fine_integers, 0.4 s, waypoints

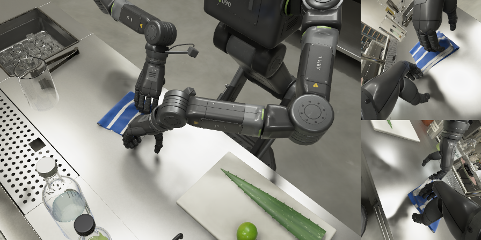R 385 -39 24, 0 -13 -99, 83 55 -7, 52, tips 14 13 124, 21 79 125, 4 81 126, -13 81 122, -28 83 109. L 503 61 19, 11 9 -99, -25 97 6, 52, tips 15 -13 125, 21 -80 126, 4 -80 125, -13 -81 122, -28 -82 109. Camera 850 549 862, -44 -45 -78, -72 70 0
38534,-3852,2370,14472,27143,-1705,5215,1445,1275,12432,2126,7921,12515,410,8060,12571,-1260,8113,12190,-2780,8283,10934,50289,6055,1879,-3731,29974,1212,5177,1490,-1300,12450,2106,-7962,12579,370,-7992,12547,-1251,-8077,12151,-2798,-8241,10888

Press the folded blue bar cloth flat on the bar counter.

36277,-2812,2388,18362,25433,-1419,5256,1453,1285,12435,2124,7948,12511,412,8065,12567,-1259,8131,12192,-2776,8301,10931,50268,6128,1521,-3715,29988,1350,5324,1498,-1310,12452,2140,-8214,12616,373,-7998,12543,-1247,-8047,12152,-2793,-8259,10885
